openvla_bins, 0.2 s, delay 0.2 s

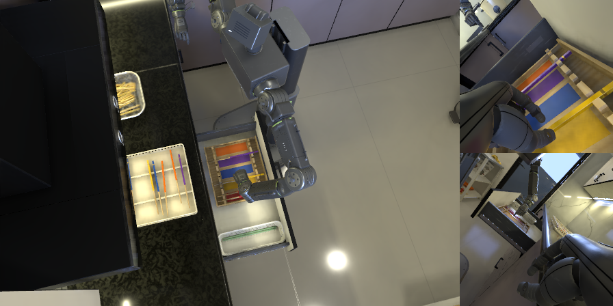R -215 -558 1920, 8 63 78, 18 76 -63, 1, tips 19 27 105, 18 52 106, 4 29 64, -7 28 54, -17 30 50. L 62 122 1862, -2 25 97, 30 93 -23, 1, tips 19 -27 105, 18 -52 106, 5 -29 64, -8 -28 55, -17 -30 49. Base. Camera 1847, -1 -33 -94

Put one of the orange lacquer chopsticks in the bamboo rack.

128 128 128 128 128 128 3 128 128 128 128 128 128 128 128 128 128 128 128 128 128 128 109 124 101 127 120 101 4 128 128 128 128 128 128 128 128 128 128 128 128 128 128 128 128 128 128
